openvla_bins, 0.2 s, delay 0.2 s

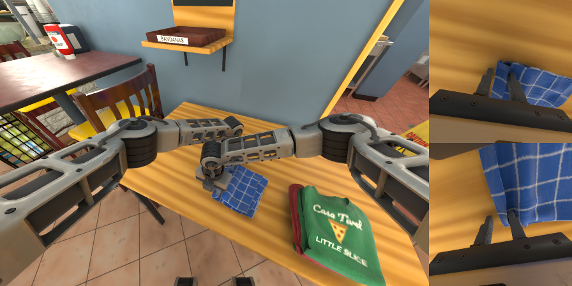R -2 176 540, 2 69 73, 89 32 -32, 32. L 59 96 620, 0 70 71, 89 32 -33, 31. Base. Head 0 45. Camera 521, 0 -71 -71

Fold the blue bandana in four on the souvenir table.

127 127 128 128 128 128 88 126 127 128 128 128 128 89 128 128 128 128 128
